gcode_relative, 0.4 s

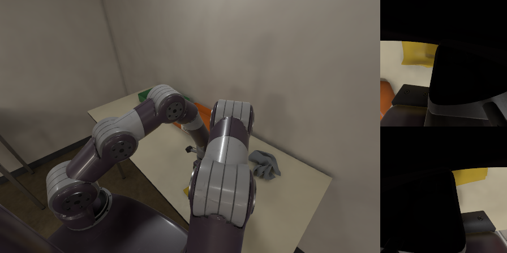R 417 -96 45, 0 0 -100, 94 -35 0, 3. L 454 2 47, 0 -1 -100, -94 35 0, 3. Base. Camera -16 -210 760, 67 40 -62, 49 -87 -3

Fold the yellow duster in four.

T1 G91 G1 X-0.2 Y-0.1 Z9.3 A0.0 B0.0 C0.0 S5.8
T2 G91 G1 X-0.1 Y-0.5 Z9.1 A0.0 B0.0 C0.0 S0.0
